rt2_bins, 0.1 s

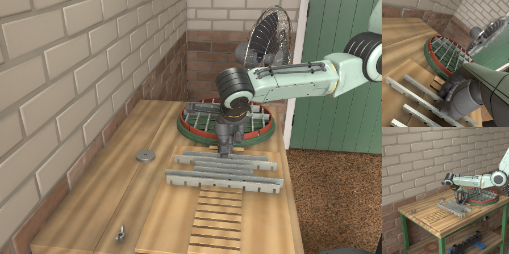R 552 -67 29, 0 0 -100, -32 -95 0, 9, tips 19 42 149, 31 70 150, 8 70 150, -13 48 79. Base. Camera 776 733 514, -14 -88 -44, -99 16 -1

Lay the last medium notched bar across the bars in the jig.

0 128 128 128 128 128 128 237 128 128 128 128 128 128 128 128 128 128 128 128 128 128 128
